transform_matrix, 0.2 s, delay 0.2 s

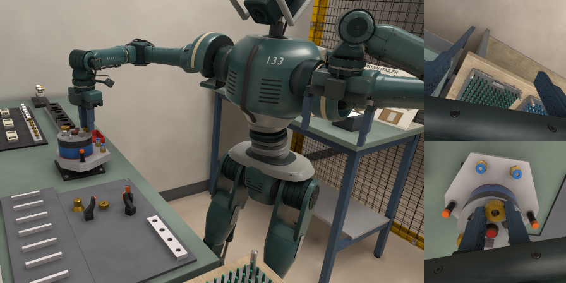R 376 -450 138, 0 0 -100, -9 100 0, 25. L 253 291 302, 0 0 -100, 0 100 0, 110. Base. Camera 934 519 536, -72 -58 -38, -64 76 6
right matrix: -0.996 -0.090 0.002 0.376 -0.090 0.996 0.000 -0.450 -0.002 0.000 -1.000 0.138; gripper: 0.025
left matrix: -1.000 -0.002 0.001 0.253 -0.002 1.000 -0.002 0.291 -0.001 -0.002 -1.000 0.302; gripper: 0.110
base: 0.000 0.000 0.000

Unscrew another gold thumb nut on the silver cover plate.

right matrix: -0.997 0.073 0.002 0.376 0.073 0.997 0.000 -0.450 -0.002 0.000 -1.000 0.139; gripper: 0.040
left matrix: -1.000 -0.002 0.001 0.253 -0.002 1.000 -0.001 0.291 -0.001 -0.002 -1.000 0.302
